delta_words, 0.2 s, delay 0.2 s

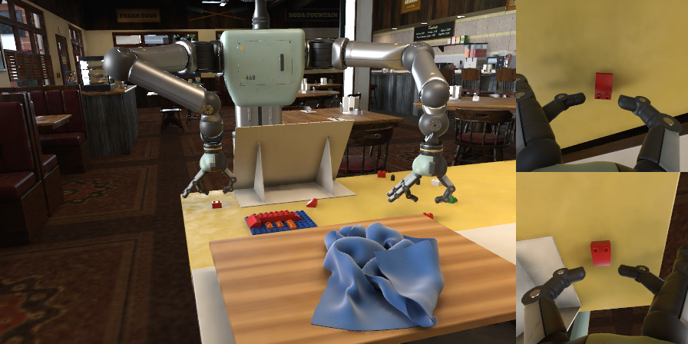R -157 408 1237, 0 100 0, -99 0 -16, 45, tips 0 -32 129, 23 102 129, 0 30 131, -23 101 131. L 486 399 1071, -1 100 0, 96 1 -29, 44, tips 0 31 129, 23 -103 129, 0 -30 131, -23 -100 131. Base. Camera 450, -1 26 97, 100 3 0

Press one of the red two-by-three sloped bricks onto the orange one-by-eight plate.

R right 0 tipaway 0 open 1t500500500i500500500m500501500r500503498 L right 4 down 14 near 1 tipaway 0 open 1t500500500i500501500m500500500r500497497 B500500500
